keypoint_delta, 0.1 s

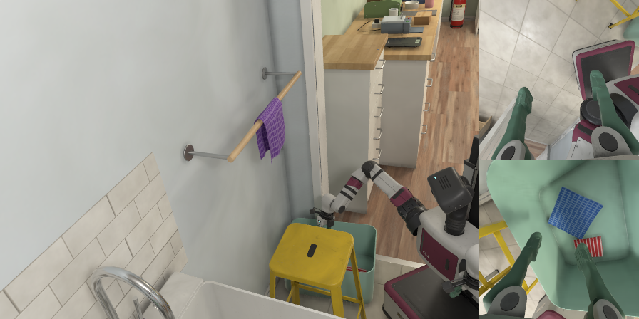R 197 1498 1510, -25 95 -16, 79 30 53, 60. L 526 1116 763, 0 100 0, -34 0 94, 100. Camera 1799, -8 54 84, 99 15 0

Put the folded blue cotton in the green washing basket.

done
